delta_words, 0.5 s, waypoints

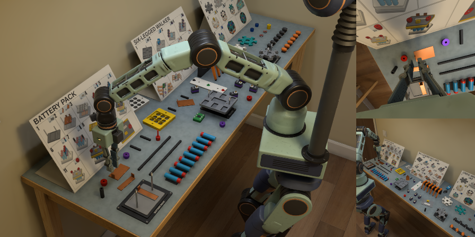R -226 1102 1151, 1 100 0, 52 0 85, 16. Base. Camera 1173, 0 61 79, 100 -1 0

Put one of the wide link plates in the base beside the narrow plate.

R left 3 down 46 away 2 ccw 2
